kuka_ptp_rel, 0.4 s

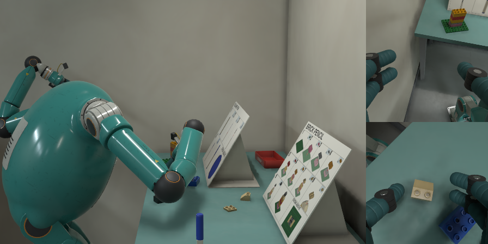R joints 44 58 -12 133 93 -82 41, 356 -114 60, -7 65 -75, 94 30 18, 53, tips 0 -36 146, 12 34 146, -12 34 146. L joints -36 22 129 135 -35 96 -108, 88 410 305, 80 -15 -58, -18 -98 0, 72, tips 0 45 145, 12 -44 147, -12 -44 147. Torso joints 379. Base. Camera -225 -1792 548, 34 93 -17, 94 -34 -1

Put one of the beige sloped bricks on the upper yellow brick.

R: PTP_REL {A1 -1.97, A2 -1.69, A3 -3.01, A4 -0.07, A5 -4.18, A6 1.75, A7 -1.21}
R: GRIP(53.4)
L: GRIP(72.0)
